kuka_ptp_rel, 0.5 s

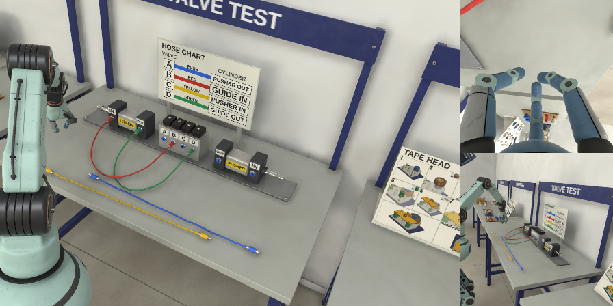R joints -40 35 91 3 32 -112, 454 416 111, 16 27 -95, -85 53 0, 18, tips 0 -29 147, 9 5 147, -10 6 147. Torso joints 291. Base. Camera -435 -690 1032, 74 30 -60, 45 -89 11

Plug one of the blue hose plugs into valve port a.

PTP_REL {A1 -2.04, A2 -0.67, A3 2.73, A4 6.88, A5 0.89, A6 -20.15}
